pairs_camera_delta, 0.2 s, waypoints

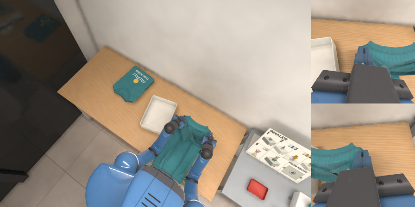R 407 232 1365, 35 -41 84, 90 40 -19, 4. L 222 109 1421, 57 -28 77, 72 63 -30, 3. Base. Camera 2388, 0 -42 -91

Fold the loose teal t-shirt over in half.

R: position x=+0 y=+1 z=+1 rotation rx=-0.3 ry=-0.2 rz=+0.0 grip=-4 | L: position x=+0 y=+0 z=+1 rotation rx=-0.3 ry=-0.2 rz=+0.1 grip=-3 | base forward=+0 left=+0 turn_left=-0.1
